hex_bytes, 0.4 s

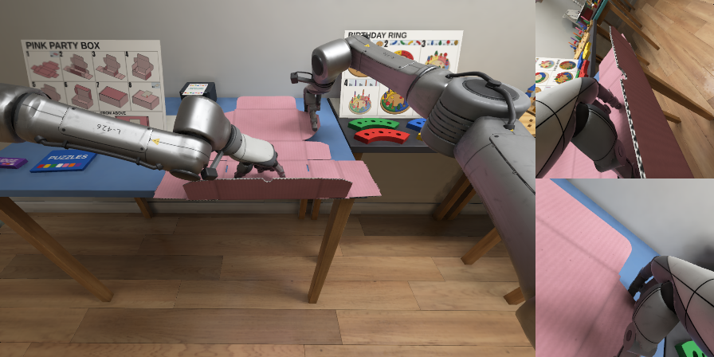R 138 364 718, 0 100 -5, 0 5 100, 76, tips 6 -30 124, 17 79 124, 7 47 80, -11 43 71. L -21 392 442, -4 95 31, -98 2 -17, 75, tips 9 11 133, 16 -112 134, 6 -47 80, -11 -44 72. Base. Head 0 41. Camera 1205, 0 66 75, 100 0 0

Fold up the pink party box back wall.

80476B7CE80080080043C8008008008008008008008008008008008008008008008008008006CB80080080080082280D800800800800800800800800800800800
